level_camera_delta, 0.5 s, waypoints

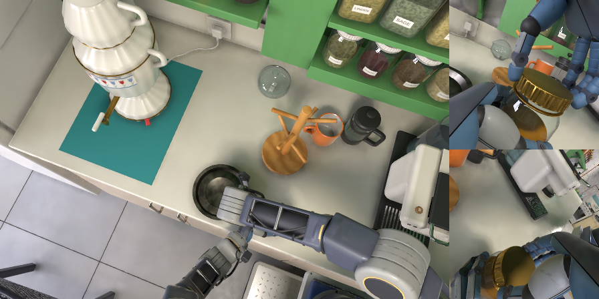R 129 979 117, 0 100 0, 99 0 -11, 57, tips 13 9 105, 18 78 107, 4 78 105, -11 72 102. L 141 1039 116, 96 26 9, 9 0 -100, 60, tips 12 -4 104, 18 -76 105, 3 -76 105, -11 -79 102. Camera 2065, 0 95 30, 100 0 0

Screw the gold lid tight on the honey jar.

R500501500500500500522t500480498i500508499m500514500r500512500 L500500500500500500485t503459492i499523498m500512499r501508500
